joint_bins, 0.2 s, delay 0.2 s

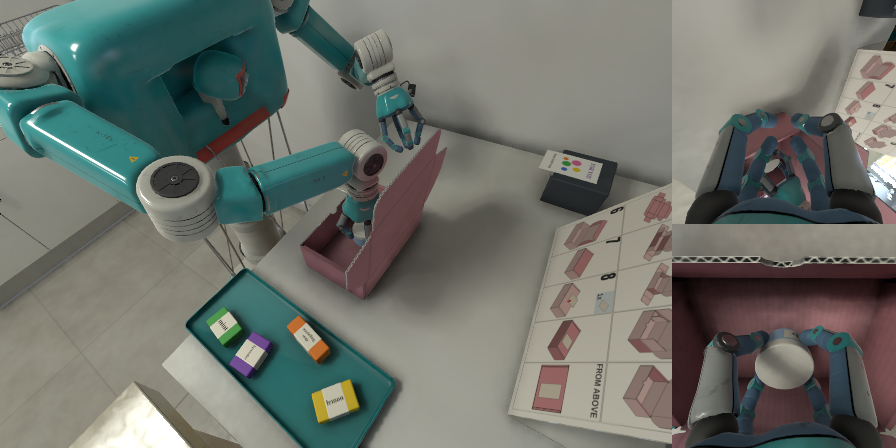R joints 74 12 -77 68 75 -81 25, 460 10 47, -1 -1 -100, 71 70 -1, 48, tips 0 -30 123, 31 0 123, 0 32 123, -31 0 123. L joints 19 36 -19 130 33 -92 -92, 444 228 136, 55 -20 -81, 65 72 26, 26, tips 0 20 123, 20 0 123, 0 -20 123, -20 0 123. Torso joints 499. Base. Camera 720 -349 605, -45 47 -76, 80 59 -11

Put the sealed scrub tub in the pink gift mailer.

128 127 128 127 128 128 127 68 128 128 128 128 128 128 128 128 128 128 128 128 128 128 128 128 128 128 128 53 128 128 128 128 128 128 128 128 128 128 128 128 128 128 128 128
